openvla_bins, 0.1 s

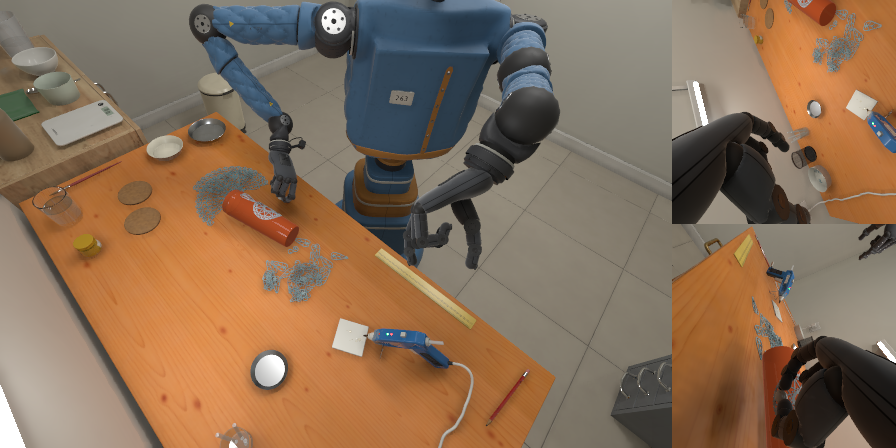R -171 -75 947, -37 84 39, 49 53 -69, 2, tips 17 33 107, 25 59 108, 6 45 64, -14 42 56. L 156 52 476, 3 99 11, 95 0 -30, 46, tips 17 -4 123, 27 -88 125, 6 -44 74, -13 -40 66. Camera 789, 5 -59 -81

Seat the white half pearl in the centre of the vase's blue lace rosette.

126 129 123 128 128 128 0 128 128 128 128 128 128 128 128 128 128 128 128 128 128 128 128 128 128 123 128 128 128 128 128 128 128 128 128 128 128 128
